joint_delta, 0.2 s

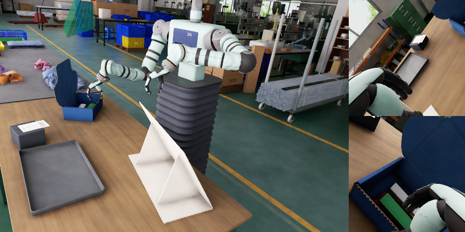R joints 21 2 4 92 16 -108 75, 489 -272 911, -11 9 -99, 74 -66 -14, 44, tips 13 11 104, 18 68 105, 4 68 105. L joints 55 68 -54 120 77 -75 66, 461 193 1091, 0 0 -100, -93 38 0, 32, tips 12 -17 104, 18 -61 105, 4 -62 105. Torso joints 380. Base. Camera 1210 999 1462, -68 -61 -40, -69 71 10

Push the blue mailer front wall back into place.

R503476478500484502505501t500499500i500500500 L499501500502500500501499t500500500i500500500m500500500 B507490481
